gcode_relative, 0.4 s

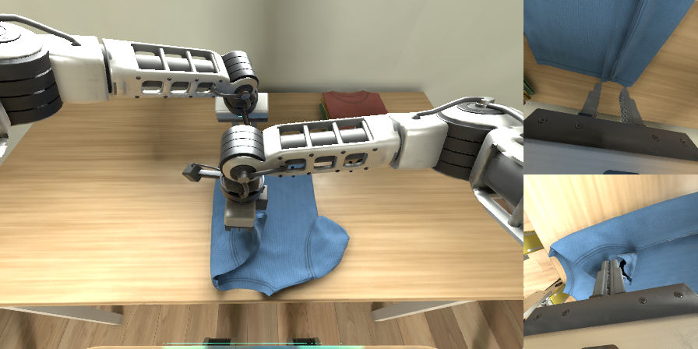R 325 43 866, 0 9 -100, 100 -2 -1, 2. L 573 42 892, 38 0 -93, 0 100 0, 31. Base. Head 0 54. Camera 113 0 1325, 58 0 -81, 0 -100 0

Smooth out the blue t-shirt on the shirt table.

T1 G91 G1 X-3.8 Y14.5 Z33.9 A0.0 B-1.1 C9.4 S0.3
